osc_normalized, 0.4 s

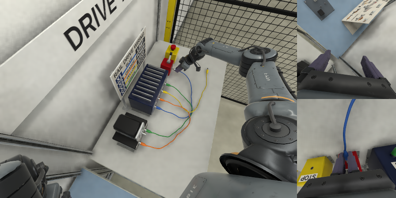R 484 -648 65, 39 15 -91, -36 93 0, 14. L 309 216 406, -10 46 -89, 53 77 34, 94. Base. Head -46 63. Camera 204 -45 806, 32 -33 -89, -72 -70 0

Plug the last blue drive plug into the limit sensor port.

[0.061, 0.023, 0.002, 0.000, 0.000, 0.000, 1.00, 0.000, 0.000, 0.000, 0.000, 0.000, 0.000, -1.00, 0.000, 0.000, 0.000, 0.000, 0.000]
